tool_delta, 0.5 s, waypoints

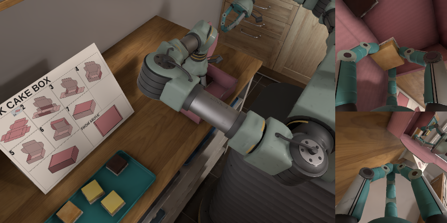R 256 673 989, -60 58 -55, -43 -81 -39, 0, tips 0 -3 146, 2 7 147, -8 4 146. L 96 740 720, -7 99 7, 72 10 -69, 46, tips 0 25 145, 31 -16 147, -31 -15 146. Base. Camera 1686, 1 78 62, 100 -1 0

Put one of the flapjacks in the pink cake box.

R500500500500500500533t500523484i472479473m529484475 L500500528501500500485t500499500i492501498m509501498 B500500500
